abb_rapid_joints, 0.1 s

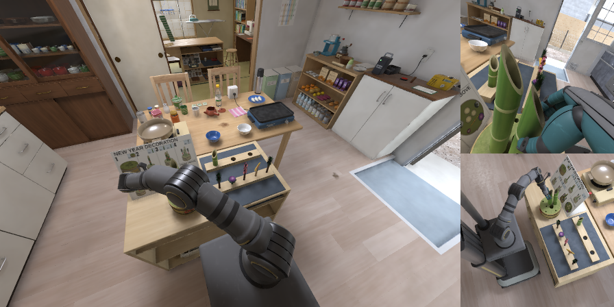R joints -40 56 7 68 137 -86 -6, 489 231 210, 42 -12 -90, -26 -97 1, 28, tips 13 16 104, 18 57 105, 4 56 105. Torso joints 595. Base. Camera 14 131 847, 63 -25 -73, -36 -93 0
MoveAbsJ [-40.2,56.0,6.9,67.8,136.9,-85.9,-5.7], vmax, fine, tool0;
g_MoveTo 27.6;
Set_thumb [13.3,16.2,104.5];
Set_index [17.8,56.9,105.3];
Set_middle [3.8,55.9,105.2];
Set_torso [595.5];
Set_base [0.0,0.0,0.0];

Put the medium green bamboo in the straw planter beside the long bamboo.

MoveAbsJ [-40.2,56.8,6.9,67.9,136.7,-85.2,-5.1], vmax, fine, tool0;
g_MoveTo 12.6;
Set_thumb [14.7,32.4,101.3];
Set_index [17.4,47.1,102.5];
Set_middle [3.5,49.7,103.1];
Set_base [0.0,-0.1,0.0];
